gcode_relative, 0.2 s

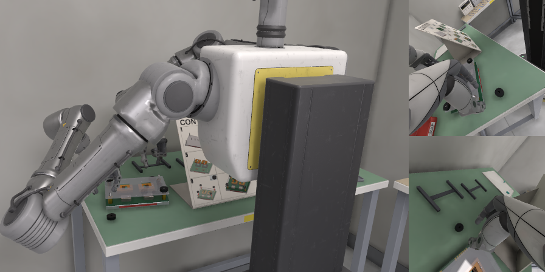R 553 84 87, 1 0 -100, 27 -96 0, 22, tips 14 24 134, 17 78 135, 7 47 80, -11 43 71. L 410 294 85, 0 0 -100, 5 100 0, 22, tips 14 -24 134, 16 -78 136, 7 -46 79, -11 -43 71. Base. Camera -638 564 589, 83 -48 -30, -49 -87 4

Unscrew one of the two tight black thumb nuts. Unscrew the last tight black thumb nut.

T1 G91 G1 X-25.0 Y10.6 Z1.8 A-0.1 B0.2 C-6.7 S21.9
T2 G91 G1 X30.5 Y5.0 Z2.1 A0.3 B-0.2 C-5.5 S22.2
